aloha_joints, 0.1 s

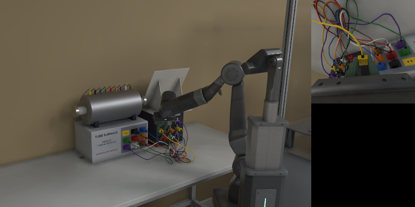R joints -68 18 97 -32 50 70, 370 387 170, 48 13 -87, -27 96 0, 24. Torso joints 330. Base. Camera -1397 473 781, 97 -3 -25, -3 -100 1
[-1.190, 0.321, 1.697, -0.552, 0.867, 1.229, 0.22, 0.330, 0.000, 0.000, 0.000]

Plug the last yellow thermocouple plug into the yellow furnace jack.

[-1.274, 0.381, 1.591, -0.519, 0.887, 1.169, 0.00, 0.330, 0.000, 0.000, 0.000]
